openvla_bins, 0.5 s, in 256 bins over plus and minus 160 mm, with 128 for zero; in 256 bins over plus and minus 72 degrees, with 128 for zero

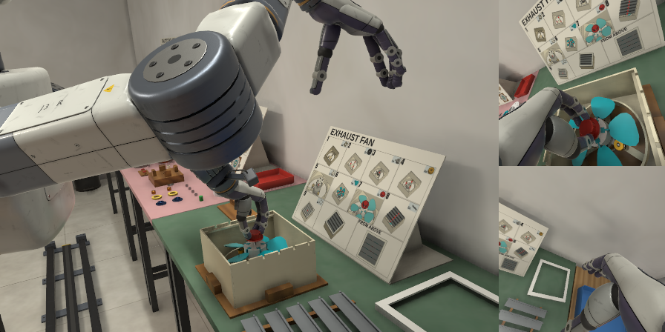R 160 -129 668, 8 95 29, 98 -13 14, 96, tips 15 -12 123, 21 106 124, 4 106 125, -13 107 122, -28 104 102. L 9 147 983, 8 95 29, -65 28 -71, 20, tips 15 -28 124, 24 -64 126, 6 -62 125, -10 -43 56, -22 -42 51. Base. Camera 1346, -8 -95 -29

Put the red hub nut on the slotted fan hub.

128 128 128 128 128 128 255 128 128 128 128 128 128 128 128 128 128 128 128 128 128 128 128 134 130 128 129 124 14 128 128 128 128 128 128 128 128 128 128 128 128 128 128 128 128 128 128
